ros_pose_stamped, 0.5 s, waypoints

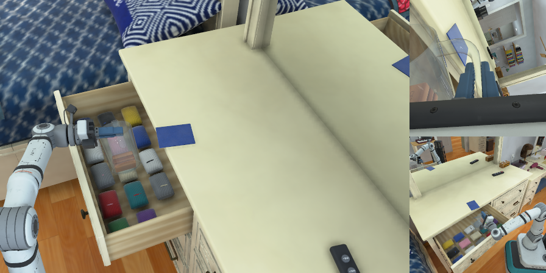R 574 13 320, 51 -86 -1, -26 -16 95, 9. Camera -161 -495 1310, 63 19 -75, 36 -93 6
pose: {position: {x: 0.5738, y: 0.0127, z: 0.3204}, orientation: {x: 0.706, y: 0.077, z: 0.288, w: 0.642}}
gripper: {position: 0.0091}

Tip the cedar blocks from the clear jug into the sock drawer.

pose: {position: {x: 0.5855, y: 0.0238, z: 0.3147}, orientation: {x: 0.687, y: 0.121, z: 0.250, w: 0.671}}
gripper: {position: 0.0000}
